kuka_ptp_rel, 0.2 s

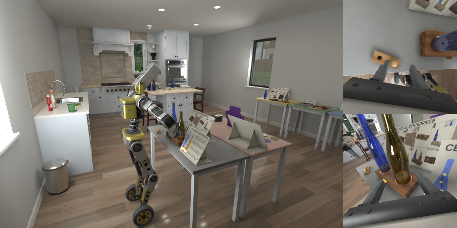R joints 44 79 -100 126 -97 -23 -32, 345 -168 165, 64 71 -29, 75 -67 0, 85. L joints 41 88 -66 130 69 -52 -145, 343 301 159, 29 -20 -94, -21 -97 15, 54. Torso joints 449. Base. Camera -366 -1578 777, 40 88 -26, 91 -42 0

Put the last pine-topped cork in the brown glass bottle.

R: PTP_REL {A1 0.01, A2 -0.02, A3 0.01, A4 -0.01, A5 0.05, A6 0.02, A7 -0.03}
L: PTP_REL {A1 -5.72, A2 0.89, A3 -4.84, A4 2.18, A5 -16.72, A6 4.45, A7 7.03}
